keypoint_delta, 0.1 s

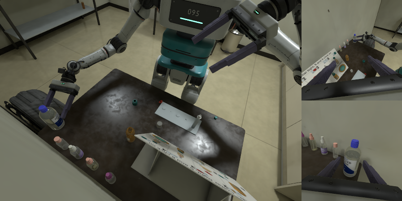R -435 617 371, -20 34 -92, -98 0 21, 90. L 185 256 394, -75 65 -12, -22 -7 97, 128. Base. Camera 695, 5 79 61, 100 -6 0

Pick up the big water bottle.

R495510476498501499498501501 L500500500 B500500500
